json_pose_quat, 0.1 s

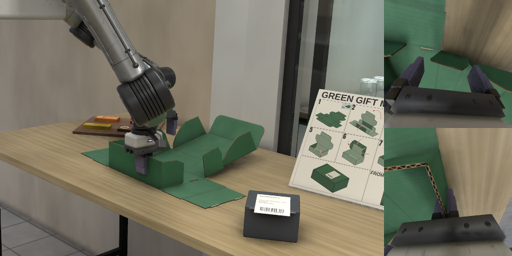R 306 -154 42, 1 0 -100, -99 -16 -1, 3. L 463 38 83, 0 0 -100, 99 16 0, 94. Base. Camera -423 -1490 532, 54 81 -24, 84 -54 4
{"right": {"position": [0.306, -0.154, 0.042], "rotation": [0.005, -0.761, 0.649, -0.003], "gripper": 0.003}, "left": {"position": [0.463, 0.038, 0.083], "rotation": [0.002, -0.647, -0.762, 0.002], "gripper": 0.094}, "base": [0.000, 0.000, 0.000]}

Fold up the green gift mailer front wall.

{"right": {"position": [0.304, -0.155, 0.038], "rotation": [0.002, -0.758, 0.652, 0.000], "gripper": 0.000}, "left": {"position": [0.462, 0.038, 0.067], "rotation": [0.001, -0.648, -0.762, 0.001]}}
